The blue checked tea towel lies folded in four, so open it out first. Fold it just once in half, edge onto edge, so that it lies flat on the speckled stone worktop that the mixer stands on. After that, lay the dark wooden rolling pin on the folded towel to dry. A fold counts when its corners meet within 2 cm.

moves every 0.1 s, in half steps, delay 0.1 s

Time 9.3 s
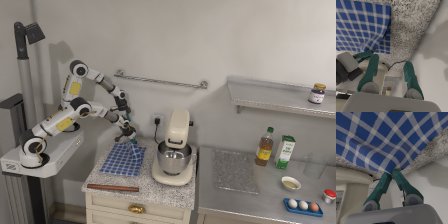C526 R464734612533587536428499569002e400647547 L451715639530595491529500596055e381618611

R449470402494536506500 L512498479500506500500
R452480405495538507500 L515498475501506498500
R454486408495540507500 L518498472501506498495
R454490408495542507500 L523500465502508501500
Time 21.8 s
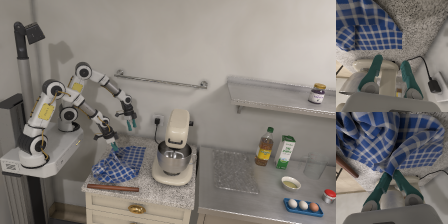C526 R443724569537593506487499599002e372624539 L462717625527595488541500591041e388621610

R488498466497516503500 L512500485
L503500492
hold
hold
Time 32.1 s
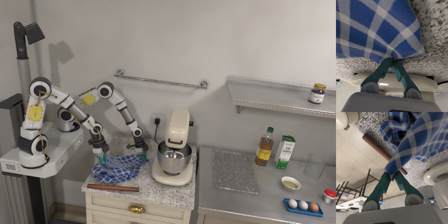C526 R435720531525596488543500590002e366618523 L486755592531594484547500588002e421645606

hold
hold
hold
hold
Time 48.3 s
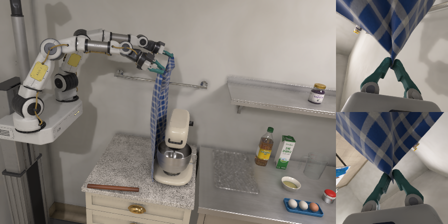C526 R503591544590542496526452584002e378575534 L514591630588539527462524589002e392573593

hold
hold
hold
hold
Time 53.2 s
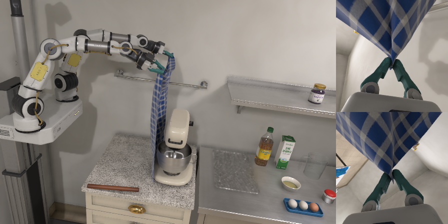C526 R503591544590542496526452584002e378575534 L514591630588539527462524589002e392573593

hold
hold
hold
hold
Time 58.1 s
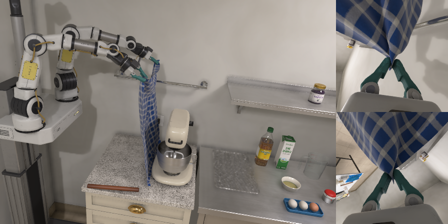C526 R480606547579562498536456582002e365569523 L491606633577557528458512590002e376568601

R421570507504500531500 L421568509504500531500
R421570507504500531500 L421568509504500531500
R420570506504500531500 L421570509504500531500e470504532
R421570507504500531500 L421570507504498531500
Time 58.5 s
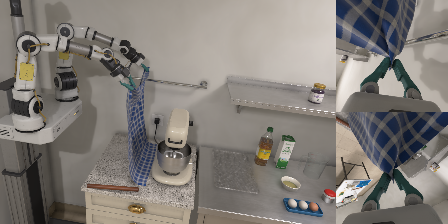C526 R466620548566575500544462581002e362568515 L477620635565570530457501590002e367568610

R423572507503500533500 L424572506503498533500
R426572506503500535500 L425572508503500533500e490500499
R426572506505500535500 L425572508503500535500e496498488
R424572506505500535500 L425572508501500534500e501498485
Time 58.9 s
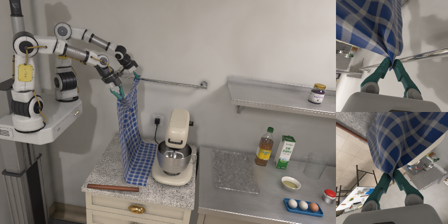C526 R452634550549587502551470580002e361567512 L463634637549581532458490590002e363568613

R424572506505500535500 L426570506500500536500e506498489
R424572506505500535500 L425572508500500536500
R425572508505500535500 L426572506503500535500
R427574509505500535500 L427574509503500535500
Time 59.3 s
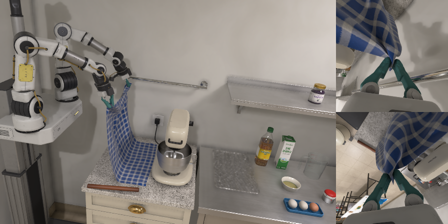C526 R438648552528596505557480580002e361567513 L449648639530590532461480590002e363568611

R428576507505500534500 L430574507501502534500
R430576506504502531500 L432574508500500532500
R433578504503502528500e508508558 L433576504499500527500
R435578505504500527500e509512565 L435576505498500525500
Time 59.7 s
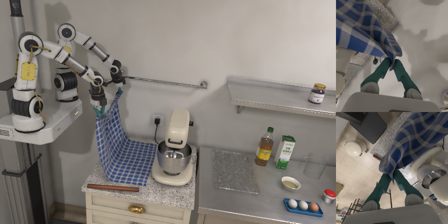C526 R424663554507600507560490579002e362568520 L436663641509594533468472590002e370568606

R437576506505500523500 L437574506498500525500
R448564503504500518500 L447562505497500520500
R460550501503500516500 L459548503499500515500
R477528498 L478526501499500508500
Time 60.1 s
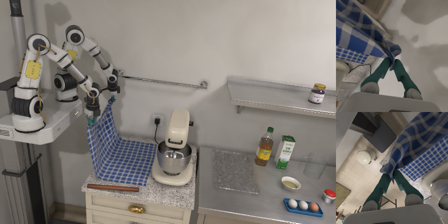C526 R413678555491599509561498579002e365571532 L424678642494595532472468590002e383570598

L490508499
R496500499
hold
hold
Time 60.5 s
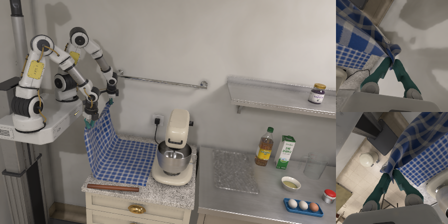C526 R410682556487599510561500579002e366572535 L421682643490594531473467591002e387571596

hold
hold
hold
hold
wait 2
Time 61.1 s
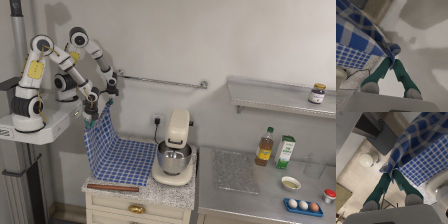C526 R410682556487599510561500579002e366572535 L421682642490594531473467591002e387571597

hold
hold
hold
hold
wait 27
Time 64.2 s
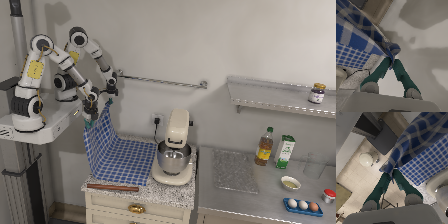C526 R410682556487599510561500579002e366572535 L421682642490594531473467591002e387571597

hold
hold
hold
hold
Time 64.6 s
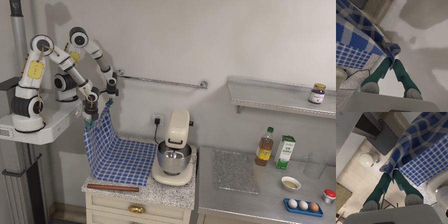C526 R410682556487599510561500579002e366572535 L421682642490594531473467591002e387571597

hold
hold
hold
hold
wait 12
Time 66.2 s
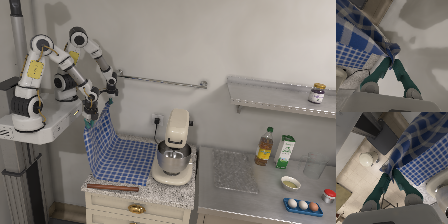C526 R410682556487599510561500579002e366572535 L421682642490594531473467591002e387571597

hold
hold
hold
hold
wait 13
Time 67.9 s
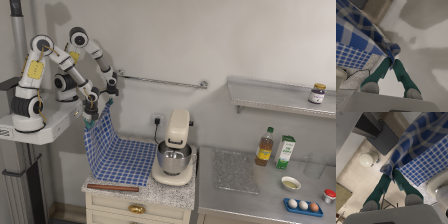C526 R410682556487599510561500579002e366572535 L421682643490594531473467591002e387571597

hold
hold
hold
hold
hold
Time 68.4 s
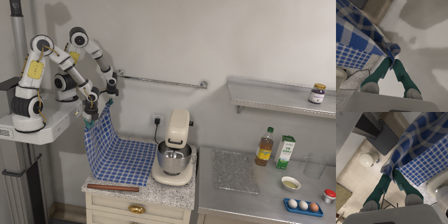C526 R410682556487599510561500579002e366572535 L421682643490594531473467591002e387571597

hold
hold
hold
hold
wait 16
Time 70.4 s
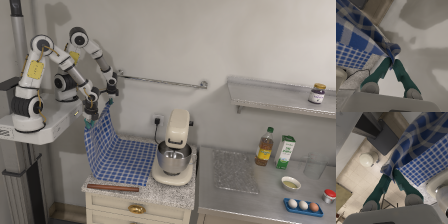C526 R410682556487599510561500579002e366572535 L421682643490594531473467591002e387571597

hold
R509516499499500496500 L506516500499500496500
R526536498499500491500 L517536500497500490500
R548556495499504485500 L535556497495498484500
R567566496499506478500 L554564496491496476500
R581566492498510476500 L573566491490492473500
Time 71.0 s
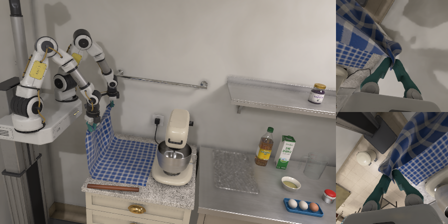C526 R415688555492599509562498579002e370576541 L424688642495595530471470591002e395574596

R589562488498512474500 L584562489491490471500
R592558485498516474500 L594556486491488471500
R590556485498516476500 L594552484491488471500
R589558486499518478500e563558520 L594556484488486473500
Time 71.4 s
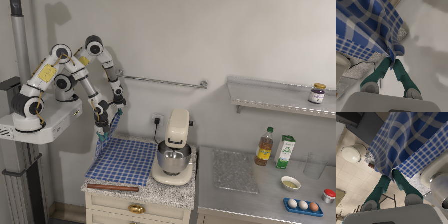C526 R432701554508599507567490574002e382585549 L440701641509596525461480590002e408582602

R587562488500518481500e565562514 L590560485487486476500
R587564488502520482500e566566506 L587562486486484478500
R585566487502520482500 L587564486486484478500
R583568486503520484500 L585568487486484480500
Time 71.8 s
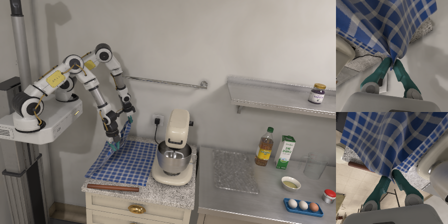C526 R449713552520598504573482566002e395597552 L458713639521596519451494587002e418593609

R580570489503520486500 L580568488485486482500
R575572490504518489500 L574570488486486487500
R569572490505518493500 L569570490486488491500
R565572491504516495500 L565570491487488494500
